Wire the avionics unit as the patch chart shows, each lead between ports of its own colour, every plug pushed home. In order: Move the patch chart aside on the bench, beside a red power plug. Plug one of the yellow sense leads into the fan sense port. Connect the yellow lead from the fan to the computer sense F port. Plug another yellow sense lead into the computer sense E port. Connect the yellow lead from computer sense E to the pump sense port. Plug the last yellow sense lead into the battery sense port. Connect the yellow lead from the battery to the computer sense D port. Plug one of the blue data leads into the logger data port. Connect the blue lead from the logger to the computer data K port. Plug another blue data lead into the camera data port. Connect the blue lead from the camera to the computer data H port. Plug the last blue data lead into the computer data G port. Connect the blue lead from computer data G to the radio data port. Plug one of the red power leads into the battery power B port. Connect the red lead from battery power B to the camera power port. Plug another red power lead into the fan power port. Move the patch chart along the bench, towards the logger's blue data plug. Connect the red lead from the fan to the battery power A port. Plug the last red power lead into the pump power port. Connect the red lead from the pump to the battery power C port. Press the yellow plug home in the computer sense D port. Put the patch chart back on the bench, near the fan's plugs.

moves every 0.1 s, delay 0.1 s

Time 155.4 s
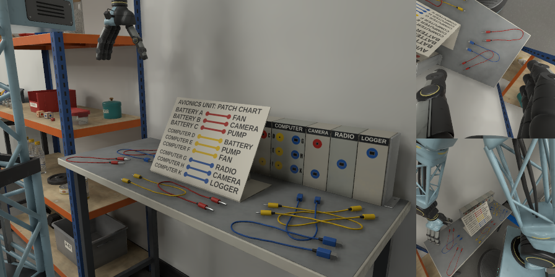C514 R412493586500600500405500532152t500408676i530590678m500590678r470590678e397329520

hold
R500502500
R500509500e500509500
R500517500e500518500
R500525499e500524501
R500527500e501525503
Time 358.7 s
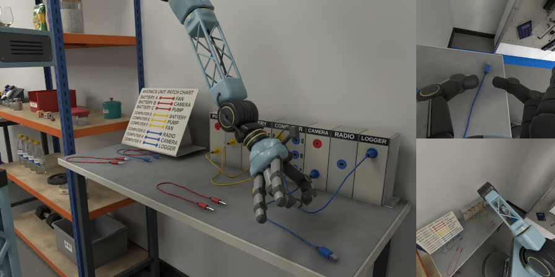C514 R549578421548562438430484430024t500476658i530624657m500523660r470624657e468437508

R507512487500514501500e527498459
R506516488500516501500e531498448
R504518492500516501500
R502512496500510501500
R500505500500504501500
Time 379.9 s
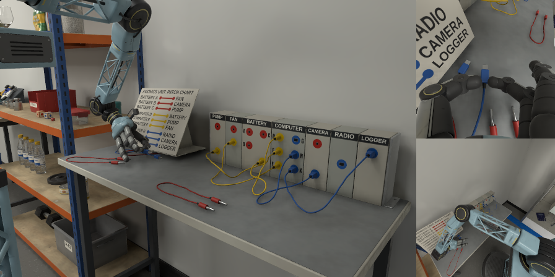C514 R429589575567563462465482408010t500481658i530594677m500514660r470600674e431456543

R497458501500498500500r500496502e507469495
R496454501500498500500t500510494i500501500m500483490
R496453501499497500500t500512493m500480488
R497452501500496502500t500514492m500477485
R496452502501496506500t500516491m500474483r500499500
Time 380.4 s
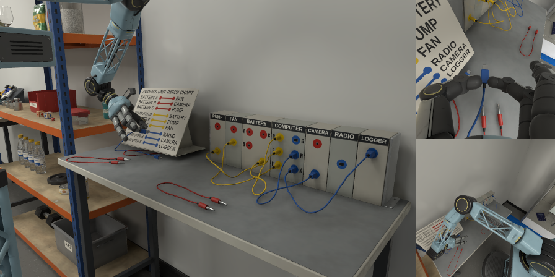C514 R428565575569564466470482406009t500481658i530595677m500514660r470596676e433439540

R497452501502496510500t500518489m500472480
R497453501503496514500t500520487m500469477r500499500e528456467
R497453502504496517500e532458461
R497454502503495518500e531461459
R496455502502494518500e527465460
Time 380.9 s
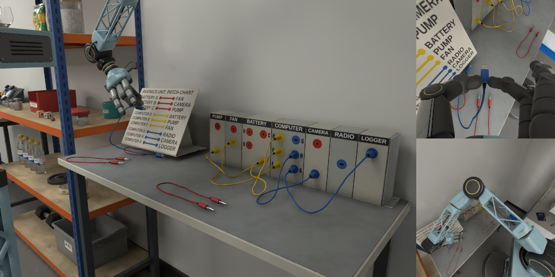C514 R425541577556579476482483403009t500481657i530595677m500514659r470595676e444416526

R494456503501493518500e525471460
R493456504501492516500e520475464
R492456504500490512500e514477469
R491455505500488508500
R489455506499486504500
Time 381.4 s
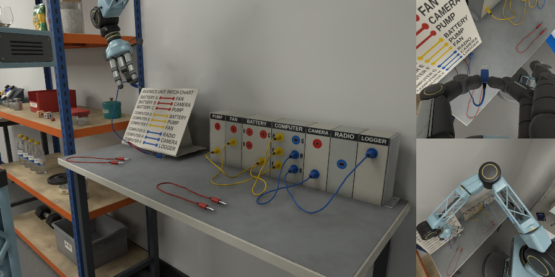C514 R421518579537592485502483402009t500481657i530595677m500514659r470595676e454400508

R488455505499484501500
R488455505500483500500e494476486
R488455505500483500500e496478485
R488456505500482500500e495479485
R488458505499482500500e495480484
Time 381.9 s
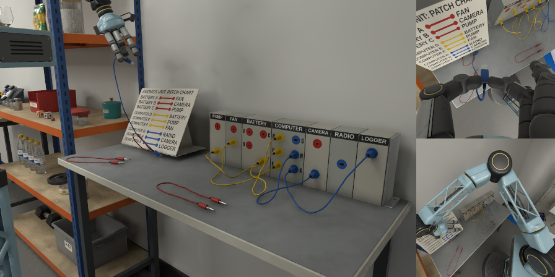C514 R415495582538592496531483407009t500481657i530595677m500514659r470595676e452387499

R488459505499482500500e496482484
R490462505500482500500
R491466505500483500500
R493475503500487500500
R496487502
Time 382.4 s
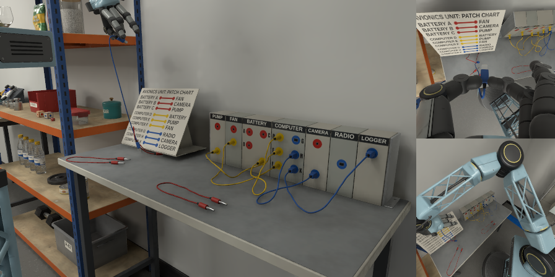C514 R410475585538592508559482421009t500481657i530595677m500514659r470595676e450378491

hold
hold
hold
hold
hold
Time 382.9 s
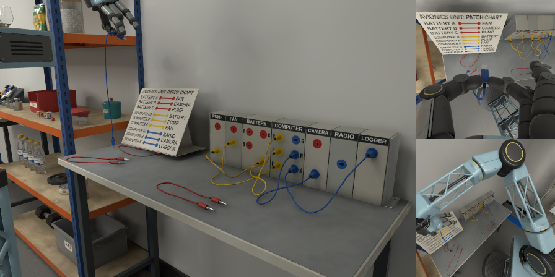C514 R409473585537592509561482423009t500481657i530595677m500514659r470595676e450377490

hold
hold
hold
hold
hold
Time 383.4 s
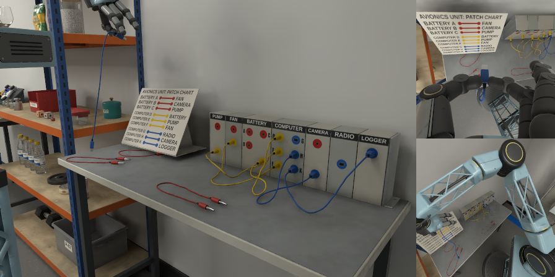C514 R409473585537592509561482423009t500481657i530595677m500514659r470595676e450377490

hold
hold
hold
hold
hold
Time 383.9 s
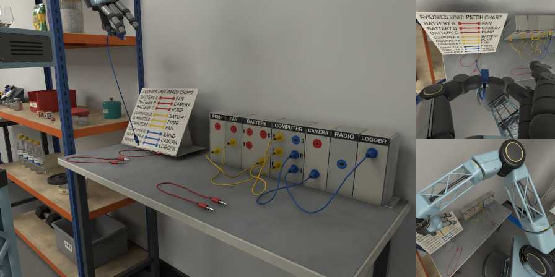C514 R409473585537592509561482423009t500481657i530595677m500514659r470595676e450377490

hold
hold
hold
hold
hold
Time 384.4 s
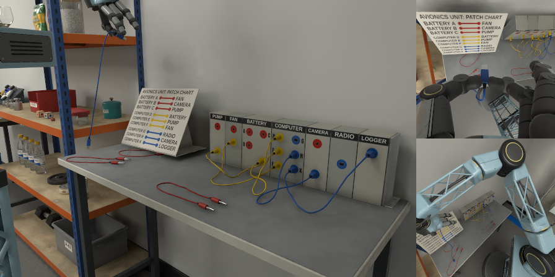C514 R409473585537592509561482423009t500481657i530595677m500514659r470595676e450377490

hold
hold
hold
hold
hold
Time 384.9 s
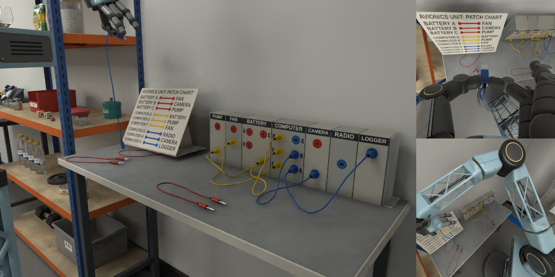C514 R409473585537592509561482423009t500481657i530595677m500514659r470595676e450377490

hold
hold
hold
hold
hold
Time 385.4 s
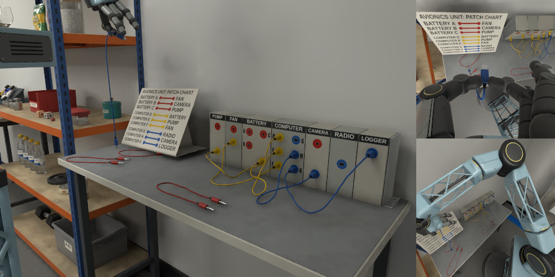C514 R409473585537592509561482423009t500481657i530595677m500514659r470595676e450377490

hold
R511500489500498501500
R523500477500496501500e518497469
R535499466500496500500e523496456
R539499462500496501500e520493448
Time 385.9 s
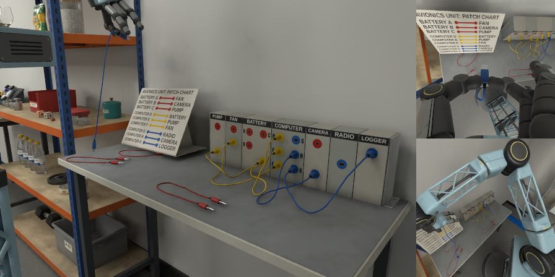C514 R415473579536593510564483425009t500481657i530595677m500514659r470595676e453376484

R540501461500495501500e505477440
R540500460500495501500e485461438
R540499459500495500500e471454440
R539499461500495500500e465457445
R539500462500496501500e461461450
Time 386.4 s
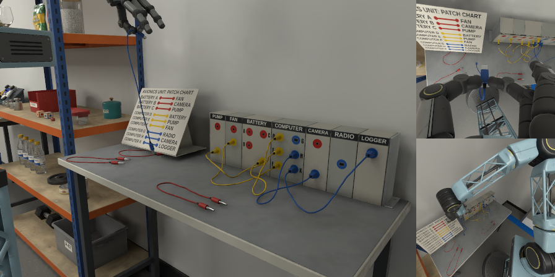C514 R436473559535593514571484431009t500481657i530595677m500514659r470595676e452362454

R540500461500496501500e458465456
R540499460500495501500e456469461
R541499460500495501500e456472467
R541500460500495501500e458477474
R542500460500495500500e462481479
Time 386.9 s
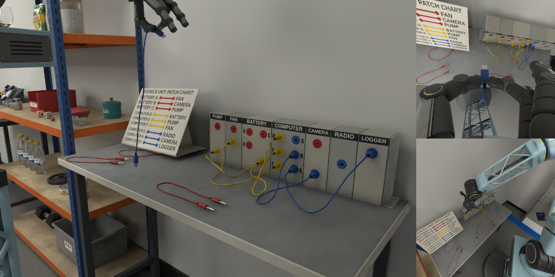C514 R457473539532593518577485437009t500481657i530595677m500514659r470595676e430345432

R542500460500495500500e468486483
R542499460500496500500e476490485
R542499460500496501500e491498478
R542500460500495501500
R543501460500495500500
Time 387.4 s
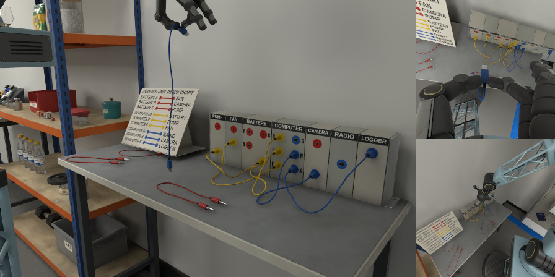C514 R478473518529593521582487444009t500481657i530595677m500514659r470595676e417339422

R543500460500495500500
R542500461500495500500
R541501461500495500500e517519460
R542501461500496500500e504508479
R541500462500496501500e495499496
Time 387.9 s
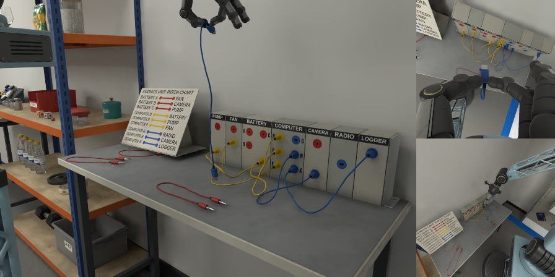C514 R500474497527593524587488452009t500481657i530595677m500514659r470595676e427348399

R540499464500496500500e496498501
R541499463500495500500e502502497
R543500460500495500500e508506493
R544501460500495500500e511510490
R542501462500495500500e514514487
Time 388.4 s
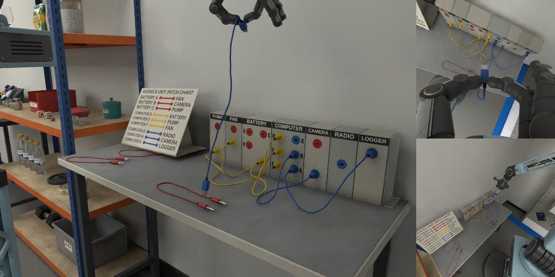C514 R522474477523593527591489460009t500481657i530595677m500514659r470595676e428350396

R542501462500495500500e517517485
R543502461500496500500e519519483
R543504461500496500500e521523482
R542506462500495500500e523527481
R542509463500495500500e526531480
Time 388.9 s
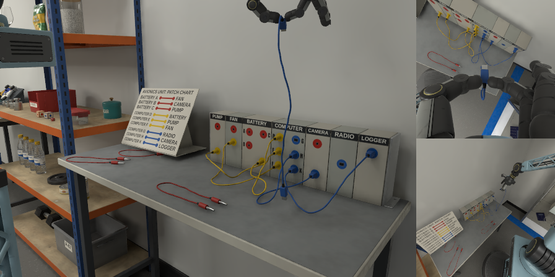C514 R544475457520593530594490468009t500481657i530595677m500514659r470595676e437360387

R540517466500495500500e528536479
R536528471500496500500
R520538487500497500500
R502545504
R486546520499503500500e513507509
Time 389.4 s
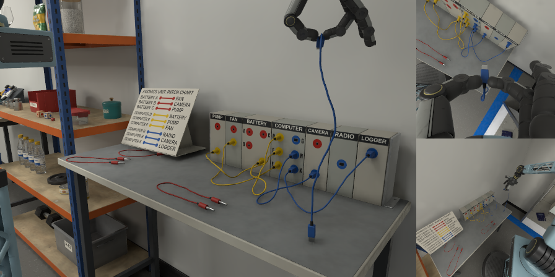C514 R560489444516593532597492476009t500481657i530595677m500514659r470595676e451378376

R479545528499508500500e509495520
R478543533500511500500e509491529
R480543533500512500500e512493534
R486542534500512499500e516497537
R491543536502511499500e520501540
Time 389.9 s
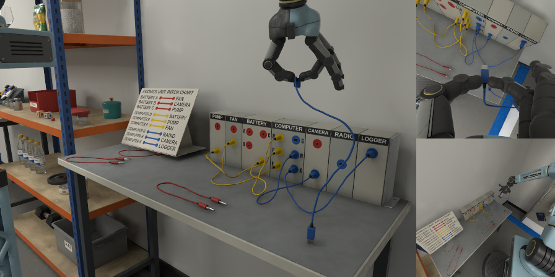C514 R551512459520594529592493461009t500481657i530595677m500514659r470595676e457379386

R496544537506511497500
R501544536510511495500
R506542536512511492500
R511542536513511491500
R514541538514511490500
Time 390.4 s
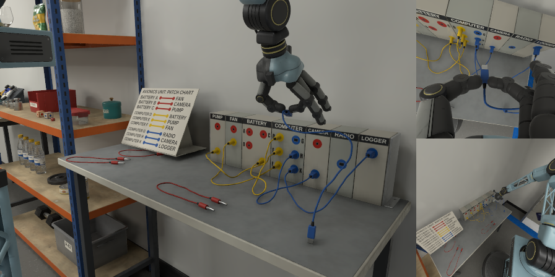C514 R551533475531588535583493445009t500481657i530595677m500514659r470595676e469385403

R515541537514511489500
R514539532513510488500
R514536529512509488500e523538538
R512532523510507490500e520539525
R511528515507506493500e516535518
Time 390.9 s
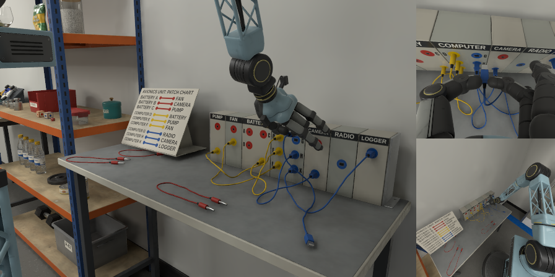C514 R559555495554570548570495429009t500481657i530595677m500514659r470595676e482401424

R507518509504503495500e510523512
R503508504
Rt500519488
Rt500516491i500498500m500474482r500497501
Rt500513493i500496502m500478486r500493503
